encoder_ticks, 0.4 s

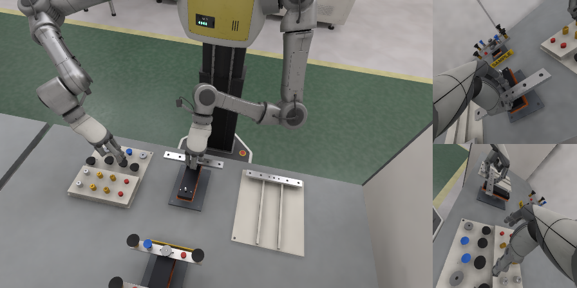R joints 32 71 -50 116 85 -46 -26, 540 -289 132, 0 0 -100, 37 93 0, 104, tips 9 -10 133, 26 112 135, 6 113 135, -11 43 72. L joints 27 17 -63 117 -4 -101 72, 497 2 110, 0 0 -100, -100 -3 0, 20, tips 15 -31 134, 26 -67 136, 7 -68 135, -11 -46 60. Torso joints 891. Base. Camera 968 138 860, -59 -8 -80, -20 98 5
2418,2852,1482,3368,3017,1521,1749,104,9,-10,133,26,112,135,6,113,135,-11,43,72,2359,2240,1331,3379,2003,898,2871,20,15,-31,134,26,-67,136,7,-68,135,-11,-46,60,891,0,0,2048

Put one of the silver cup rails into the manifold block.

2418,2852,1482,3368,3017,1521,1749,104,9,-10,133,26,112,135,7,113,135,-11,43,72,2356,2241,1330,3377,2001,902,2872,6,15,-53,127,23,-55,132,6,-57,131,-11,-46,60,891,0,0,2048
